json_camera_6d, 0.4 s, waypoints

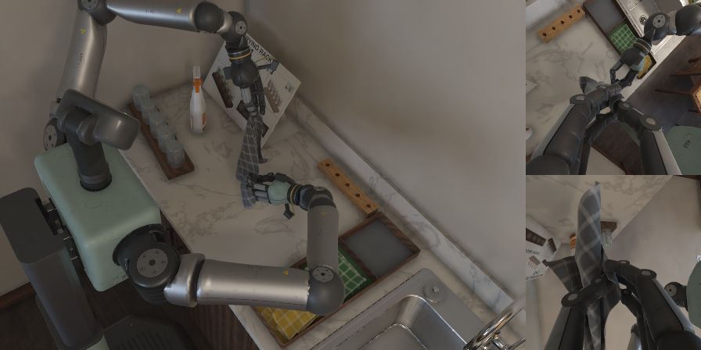R -28 21 1522, -77 -21 61, -60 56 -57, 0, tips 0 -8 146, 23 -3 145, 0 10 148, -23 -1 145. L -25 -179 1410, 22 84 49, -17 53 -83, 0, tips 0 5 146, 23 1 146, 0 -11 149, -23 1 146. Base. Camera 2320, 8 -64 -76
{"right": {"position": [-0.028, 0.021, 1.522], "rotation": [0.223, 0.803, 0.553, -0.604, 0.559, -0.568], "gripper": 0.000, "thumb": [0.000, -0.008, 0.146], "index": [0.023, -0.003, 0.145], "middle": [0.000, 0.010, 0.148], "ring": [-0.023, -0.001, 0.145]}, "left": {"position": [-0.025, -0.179, 1.410], "rotation": [0.961, -0.102, -0.258, -0.167, 0.529, -0.832], "gripper": 0.000, "thumb": [0.000, 0.005, 0.146], "index": [0.023, 0.001, 0.146], "middle": [0.000, -0.011, 0.149], "ring": [-0.023, 0.001, 0.146]}, "base": [0.000, 0.000, 0.000]}

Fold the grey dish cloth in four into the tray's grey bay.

{"right": {"position": [-0.012, 0.021, 1.509], "rotation": [0.292, 0.835, 0.466, -0.626, 0.535, -0.567], "gripper": 0.000, "thumb": [0.000, 0.001, 0.141], "index": [0.023, -0.003, 0.145], "middle": [0.000, 0.001, 0.145], "ring": [-0.023, -0.001, 0.145]}, "left": {"position": [-0.028, -0.189, 1.418], "rotation": [0.960, -0.271, -0.069, 0.106, 0.581, -0.807], "gripper": 0.000, "thumb": [0.000, -0.001, 0.143], "index": [0.023, 0.002, 0.146], "middle": [0.000, -0.001, 0.145], "ring": [-0.023, 0.002, 0.146]}, "base": [0.000, 0.000, 0.000]}
